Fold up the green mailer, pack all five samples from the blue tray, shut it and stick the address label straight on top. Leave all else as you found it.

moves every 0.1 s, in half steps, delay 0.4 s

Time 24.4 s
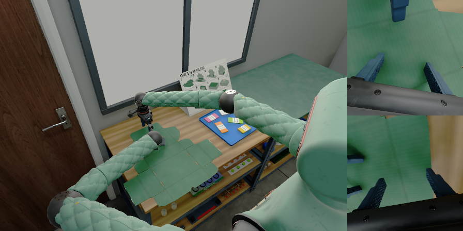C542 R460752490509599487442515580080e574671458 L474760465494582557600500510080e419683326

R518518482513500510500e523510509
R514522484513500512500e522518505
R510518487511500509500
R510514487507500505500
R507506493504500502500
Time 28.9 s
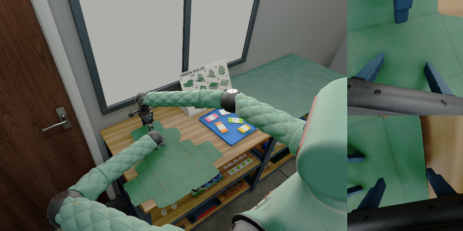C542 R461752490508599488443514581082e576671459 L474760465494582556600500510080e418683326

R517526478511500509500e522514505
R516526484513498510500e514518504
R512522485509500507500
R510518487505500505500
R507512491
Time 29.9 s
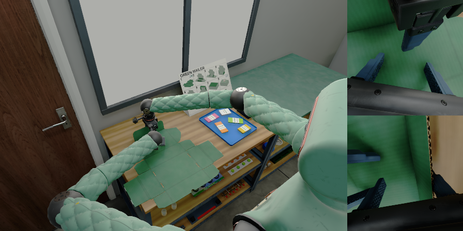C542 R467756481502600496443504582081e588672464 L474760465494582557600500510080e419683326

R497500508502500500460
R494500519504502502460
R491500523504502502460
R493500521504502502460
R499500512504502502460
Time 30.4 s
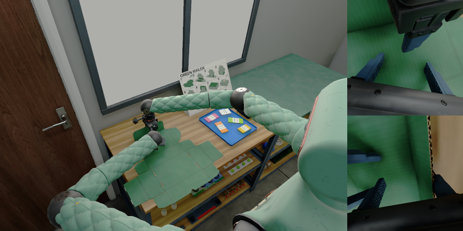C542 R467756481502600496443504582081e589672464 L474760465494582556600500510080e418683326

R503502504502502502476 L502502498
L517484476502500500500
R504498499500500500500 L537464446504500500500
L554466418508500501500e485510456
L566484401510500501500e488522448
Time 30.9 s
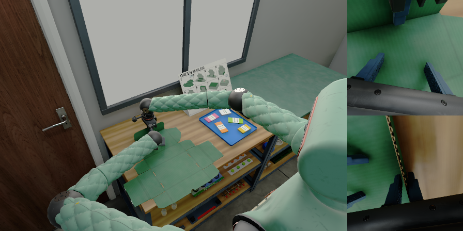C542 R464757486500600499444501583004e586672463 L474760465494582557600500510080e419683326

L567494395512498501500e493534445
L565496393512498501500e495538441
L563496397510500501500e499536443
L563498399510500501500e503538446
L558508408510500501500e506540452
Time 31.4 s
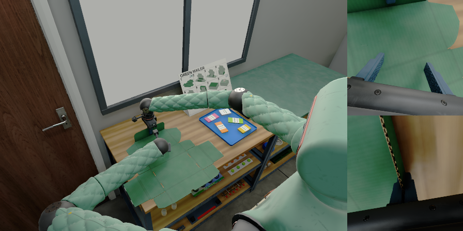C542 R465757486501600499444501583002e587672463 L484755449494579561600500510080e415685316

L549516429508500501500e510538465
L529520461e510528483
R502492500502500502500 L513522490e508516497
R502466496505500505500 L504520502e506510503
R503432492509500507500 L502512502e503504504
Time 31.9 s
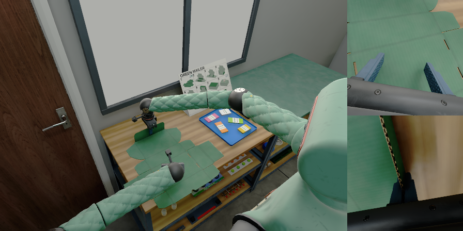C542 R465757485501600499444501583002e587672463 L501755421492572569599500511080e414696299

R510406481513500510500 L502510500e501502504
R518390470515500510500
R527386457515500510500e540446523
R537388446515500510500 L502508500498500500500
R542398437515500510500
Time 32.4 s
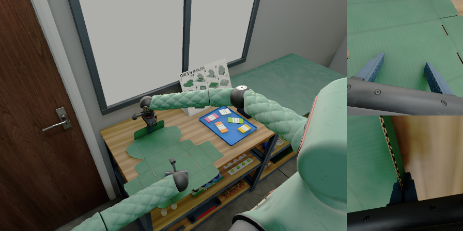C542 R465750485498600503444497583002e590668465 L504759416492571570599500511080e416700296

R547412429513500510500
R554424422513500510500
R561430415513500510500e545472510
R564444407513500510500e537476507
R565456399511500509500e530484504
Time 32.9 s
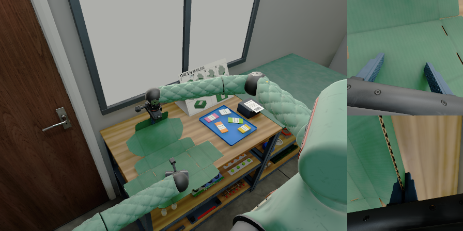C542 R472720473488597519446478581002e605653472 L505759416492570571599500511080e416701296

R565468397511500507500
R565478399511500507500
R566492401513500510500
R564502405513500510500e504510500
R559514411513500508500
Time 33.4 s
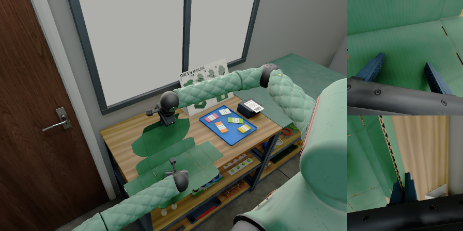C542 R488703450478592533449460576002e618644475 L505759416492570571599500511080e416700296

R555522414511500507500
R550528423509500507500
R544534433509500507500 L498510500
R537530446507498505500e483528494
R529522459504498502500
